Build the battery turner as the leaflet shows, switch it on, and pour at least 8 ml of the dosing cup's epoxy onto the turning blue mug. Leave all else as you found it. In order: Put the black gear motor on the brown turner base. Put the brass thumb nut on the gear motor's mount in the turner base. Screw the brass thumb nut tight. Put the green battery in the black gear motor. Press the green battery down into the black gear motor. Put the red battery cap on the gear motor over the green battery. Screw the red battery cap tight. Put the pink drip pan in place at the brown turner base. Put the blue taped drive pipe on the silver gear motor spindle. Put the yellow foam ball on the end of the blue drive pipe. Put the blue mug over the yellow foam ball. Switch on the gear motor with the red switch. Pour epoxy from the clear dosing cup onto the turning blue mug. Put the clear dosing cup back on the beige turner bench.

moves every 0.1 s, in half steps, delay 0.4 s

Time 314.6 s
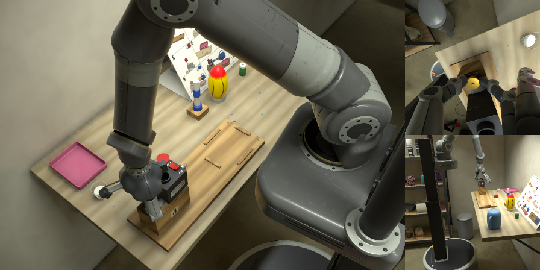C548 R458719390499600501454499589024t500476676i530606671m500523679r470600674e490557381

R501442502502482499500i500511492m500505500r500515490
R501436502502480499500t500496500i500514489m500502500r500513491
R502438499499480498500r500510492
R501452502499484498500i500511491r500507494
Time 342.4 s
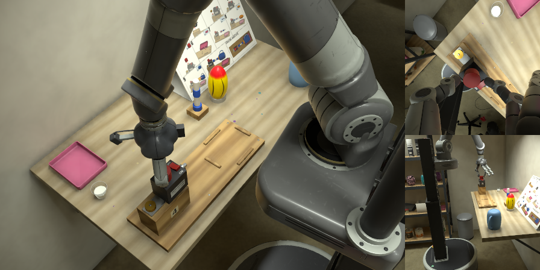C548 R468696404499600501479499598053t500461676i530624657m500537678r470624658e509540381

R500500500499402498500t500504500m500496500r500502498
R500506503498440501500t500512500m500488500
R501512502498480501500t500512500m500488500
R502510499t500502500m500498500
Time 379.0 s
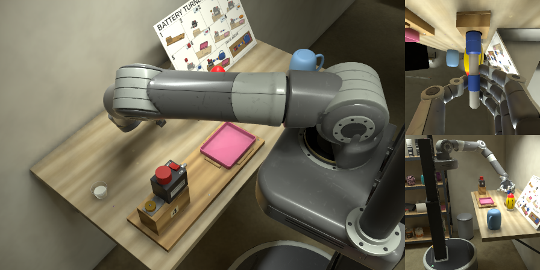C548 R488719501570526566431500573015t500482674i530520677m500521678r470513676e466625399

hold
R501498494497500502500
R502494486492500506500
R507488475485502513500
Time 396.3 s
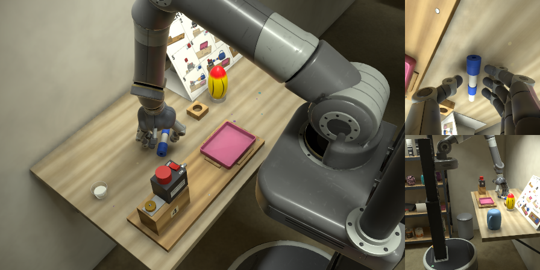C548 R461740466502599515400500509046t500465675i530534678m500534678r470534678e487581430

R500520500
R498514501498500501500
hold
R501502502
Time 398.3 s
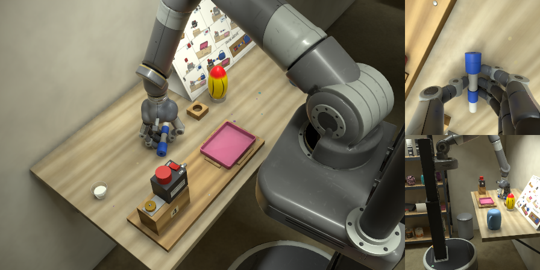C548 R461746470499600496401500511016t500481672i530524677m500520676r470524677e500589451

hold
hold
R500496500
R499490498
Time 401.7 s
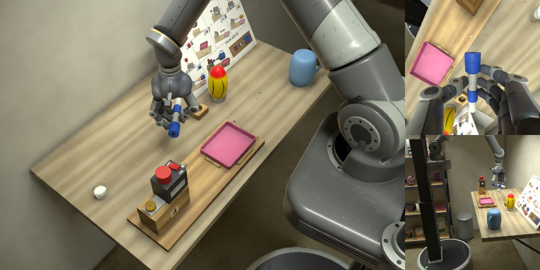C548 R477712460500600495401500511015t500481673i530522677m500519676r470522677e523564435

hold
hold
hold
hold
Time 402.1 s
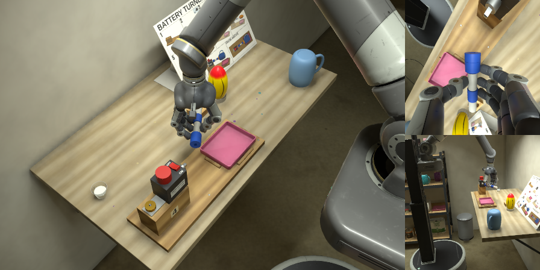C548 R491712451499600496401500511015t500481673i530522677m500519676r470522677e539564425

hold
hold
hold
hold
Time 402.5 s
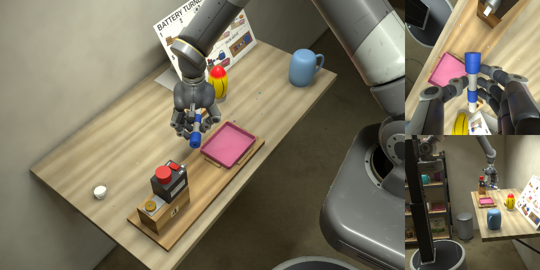C548 R490712452499600495401500510015t500481673i530522677m500519676r470522677e539564424

R502498496501504502500
R503500493502508503500
R506500488505516507500
R512500482505522511500
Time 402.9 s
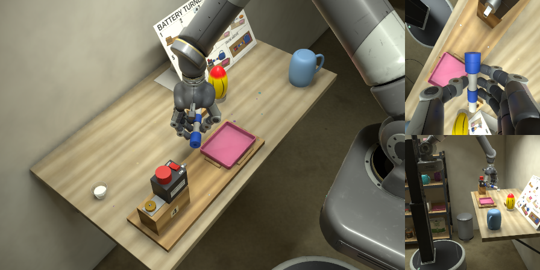C548 R490712452500600495401500511015t500481673i530522677m500519676r470522677e539564424

R516498477508528514500
R517500476508530514500
R516500474508530514500
R516502474509530513500
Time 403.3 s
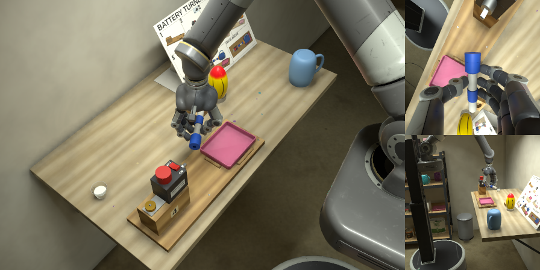C548 R491712450495600498402496520015t500481673i530522677m500519676r470522677e540562423

R516502474509532513500
R515500472508532514500
R512500472506528513500
R506502474507524510500i500486495m500492498
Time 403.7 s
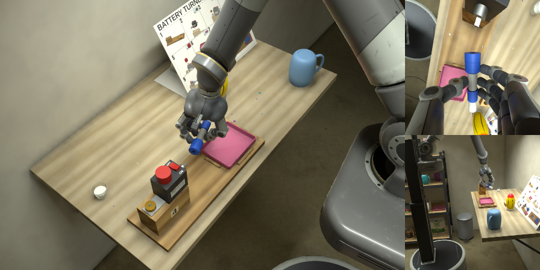C548 R494713444485599506410484540015t500481673i530522677m500519676r470522677e541557418

R498502472506516508500
R492500474503510505500
R493500483
R495500489
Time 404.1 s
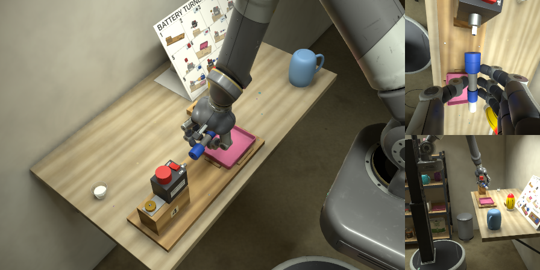C548 R497713438478596516423473558015t500481673i530522677m500519676r470522677e538553410

R497500495
hold
hold
R499500498
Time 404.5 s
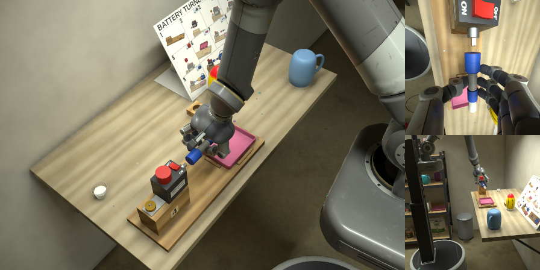C548 R495713434476595520429469563015t500480673i530522677m500519677r470522677e534553404

R496500498
R495500496
R495500496
R494500495
R493500493
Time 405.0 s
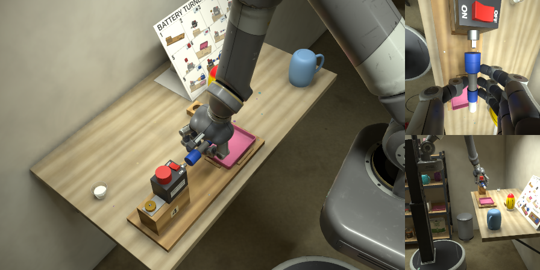C548 R495713433476595519428469563015t500480673i530522677m500519677r470522677e533553403

R493498493
R493498490
R493498490
R494498492
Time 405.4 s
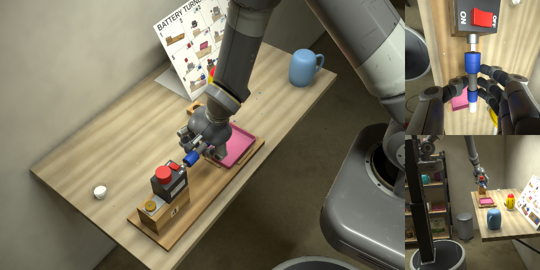C548 R493713432476595519428469563015t500480673i530522677m500519677r470522677e532553402

hold
R499498498500500500500
hold
hold
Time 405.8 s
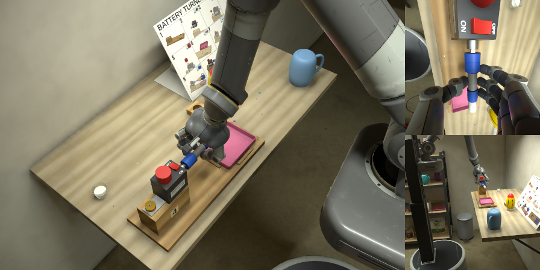C548 R492713430476595520428469563015t500480673i530522677m500519677r470522677e531553400

R498500497
R495500493
R494500492
R490500490
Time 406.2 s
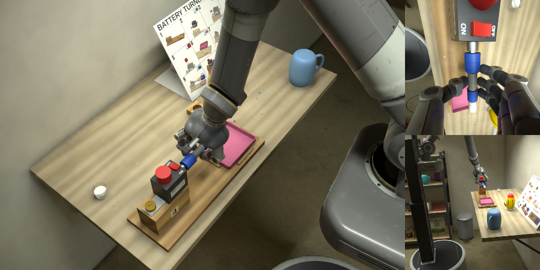C548 R491713430476595520428469563015t500480673i530522677m500519677r470522677e530553399

R489500488
R488500486
hold
hold
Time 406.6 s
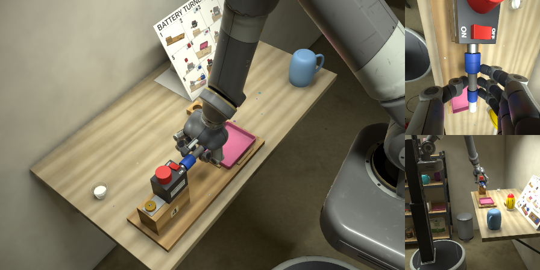C548 R491714429477595520429469563015t500480673i530522677m500519677r470522677e530554398

R493498493t500519492i500488496m500491497
R499498498
R502498503
R506500508
R506500508
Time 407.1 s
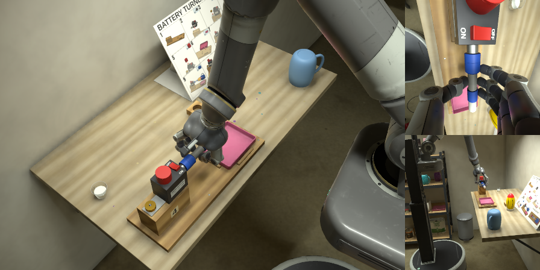C548 R491714429477595520429469563015t500480673i530522677m500519677r470522677e529554397

hold
R506498508
hold
R506500508t500515494i500490497m500494498r500492498
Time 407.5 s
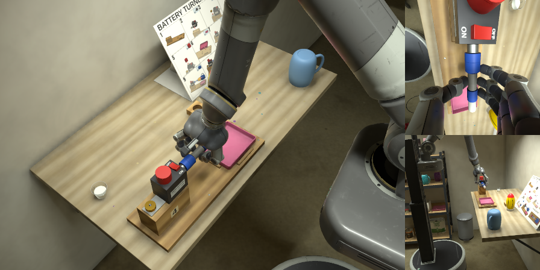C548 R491714429476595519428469562015t500480674i530522677m500519677r470522677e530554399

R506498508502502499500t500505498i500497499m500498499r500497499
R507498507t500499500i500501500m500501500r500501500
Rt500498500i500502500m500502500r500502500
R507498507t500497500i500503500m500503500r500503500
Rt500496500i500504500m500504500r500504500
R500498500t500485501i500512500m500514501r500512500
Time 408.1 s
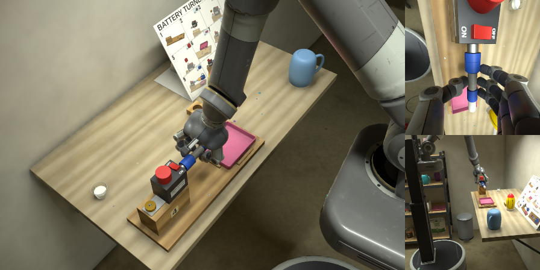C548 R491713429476595520428469563016t500480674i530523678m500519677r470522677e530554398

R502490496t500477502i500520501m500522501r500520501
R507478495t500471502i500525501m500528501r500525501
R510462493t500477501i500520500m500523500r500520500
R510454490t500485500
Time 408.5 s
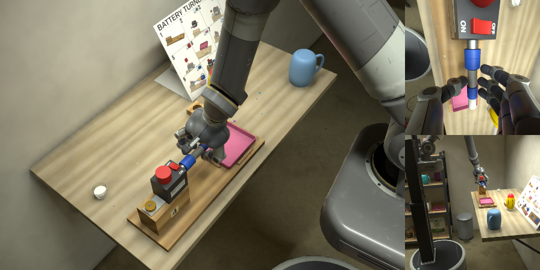C548 R492713431477595520429469563022t500477674i530526678m500522677r470525678e530553398

R510460490
R507472493r500502500
R503486498t500498500r500501500
hold
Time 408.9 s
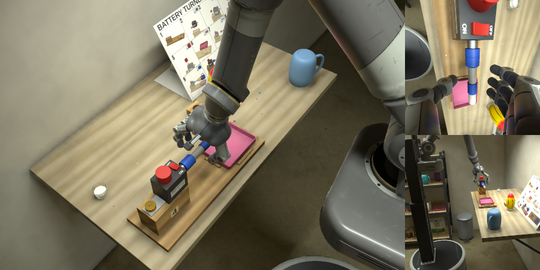C548 R493708430477595520429469563074t500451676i530549679m500549678r470549679e534549396

R500500500
hold
R500498503t500497500i500502500m500502500r500502500
R501496512503500498500
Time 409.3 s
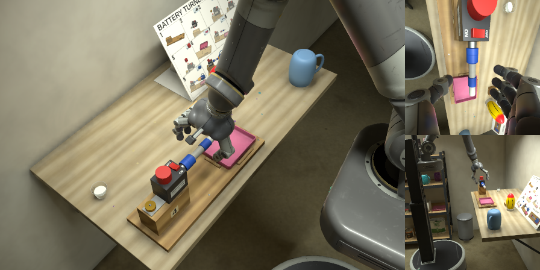C548 R495702428477595520429469563087t500444676i530554678m500554678r470554678e538544392

R501492526507498493500i500502500r500502500
R502486548511496488500t500499500
R501482568515496482500
R504482583518496477500
R505482591522496475500
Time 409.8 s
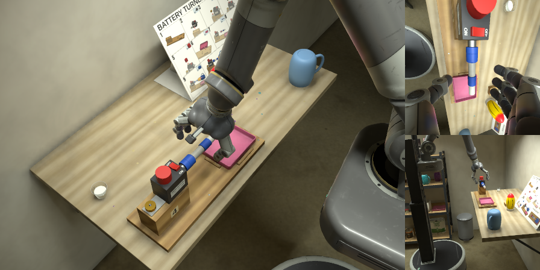C548 R495701429477595521428469563090t500442676i530555678m500556678r470555678e538544391

R505486594523494474500
R504492597523494474500
R505496599523494474500
R504500600524494476500
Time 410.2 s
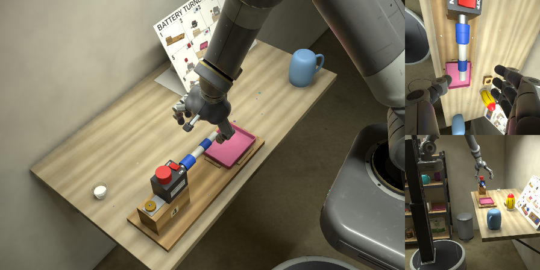C548 R496698443488595530423473557091t500441676i530556678m500556678r470556678e532547383

R503512595524494476500
R503524591523494474500
R501542585523494474500
R499556579524494476500
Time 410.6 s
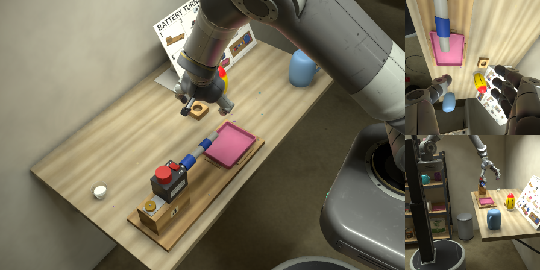C548 R497696464504590544416480550091t500441676i530556678m500556678r470556678e519557378

R500564570524494476500
R503566564521494478500
R506562557517494483500
R508552550515494487500
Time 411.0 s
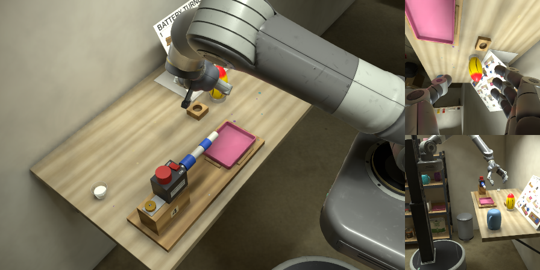C548 R498701485518579558411489544091t500441676i530556678m500556678r470556678e505578377

R508534533509496491500
R508518519
hold
hold
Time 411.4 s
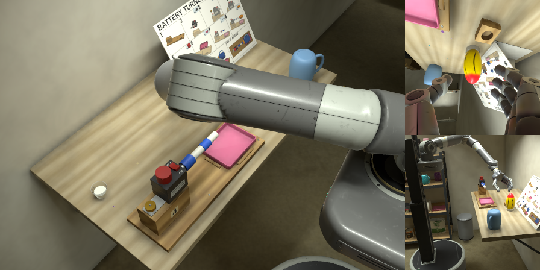C548 R499714499528566569408498539091t500441676i530556678m500556678r470556678e495606377

hold
R506508508
R513514518
R519526531
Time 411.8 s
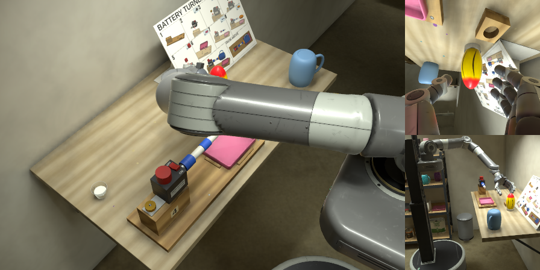C548 R500718505530562572408500538091t500441676i530556678m500556678r470556678e495615379

R522532538500498500500
R521536541
R519536541
R516532537500500500500
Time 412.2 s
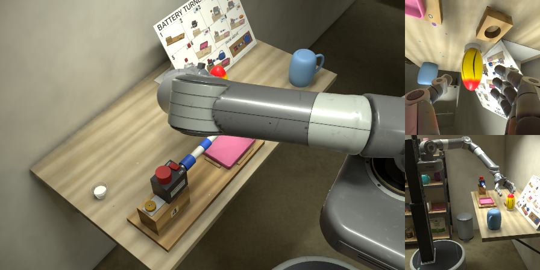C548 R502720506530562572407500538091t500441676i530556678m500556678r470556678e495616381

R512524531t500504500i500496500m500496500r500496500
R509516520t500512500i500488500m500488500r500488500
R505508511m500488500r500488500
R503502505t500511500i500488500m500488500r500488500
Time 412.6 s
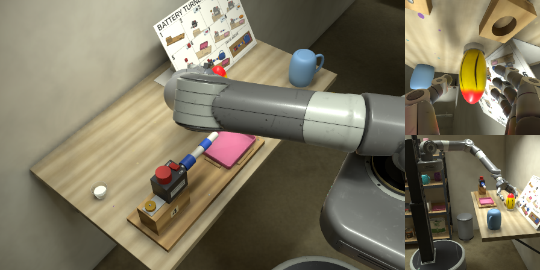C548 R506728515529562573407500537091t500441676i530556678m500556678r470556678e496623389

Rt500511500i500488500m500488500r500488500
R500500500t500512500i500488500m500488500r500488500
Rt500503500i500499500m500499500r500500499
Rt500511498i500496499m500496499r500500499
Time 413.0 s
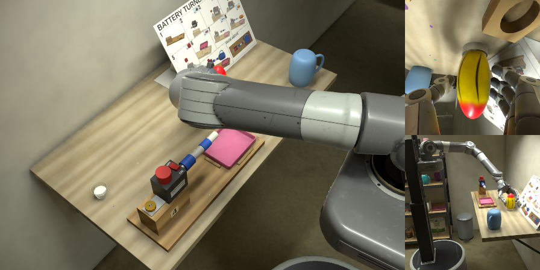C548 R508732520530562572407501537075t500449676i530548678m500547678r470547678e498627394

R500500500t500518496i500492498m500492498r500498499
R500492500t500520495i500490498m500490498r500494499
R500482500t500520496i500486498m500486498r500492499
R500470500i500485497m500484497
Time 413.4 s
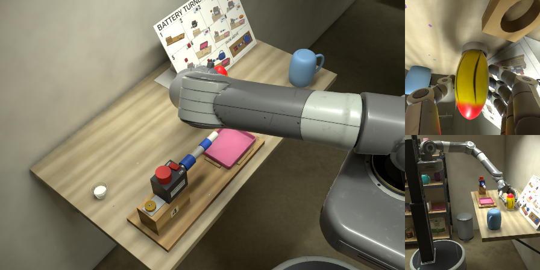C548 R508732520529562573407500537065t500454677i530542679m500542679r470536678e498627394

R500462500t500519496i500484497
R500468500
R502480499
R502490499
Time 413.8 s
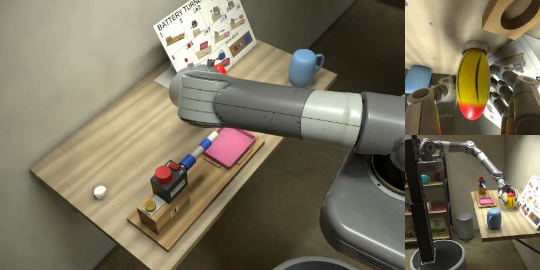C548 R508730520529562573407500537063t500457675i530544678m500544678r470533677e498626394

hold
hold
hold
R502498496497502502500
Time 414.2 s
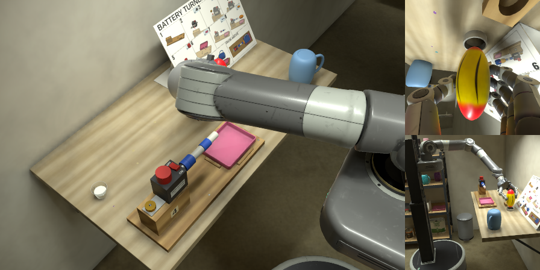C548 R508723520529562573407500537063t500457675i530543678m500543678r470532677e497620393

R505496489491502504500
R508494480482502510500
R511494470476504514500
R512492465471504518500
